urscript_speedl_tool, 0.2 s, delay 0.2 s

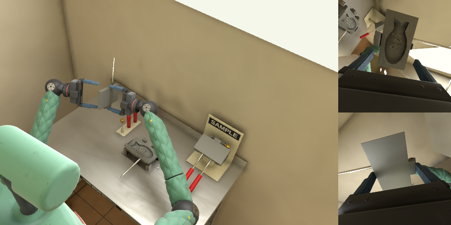R -188 1047 1076, -91 9 39, -7 92 -39, 107. L -260 1028 1067, 99 0 -16, 7 -92 39, 110. Camera 1348, 7 72 69, 100 -10 0

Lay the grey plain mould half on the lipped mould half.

speedl(in_tool([0.004, 0.096, -0.078, -0.63, 0.11, -0.70]), a=5) # right
rq_move(31) # right
speedl(in_tool([0.004, -0.003, -0.048, 0.00, 0.00, 0.00]), a=5) # left
rq_move(0) # left
